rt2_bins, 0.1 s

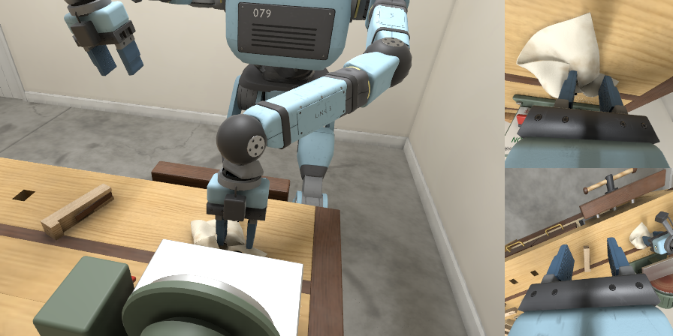R 646 -253 1116, -17 21 -96, 17 97 18, 56. L 817 16 899, 21 1 -98, -7 100 0, 38. Camera 1216 106 1322, -81 -14 -57, -19 98 4

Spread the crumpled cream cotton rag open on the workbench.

0 132 130 127 133 136 123 103 128 128 128 128 128 128 255
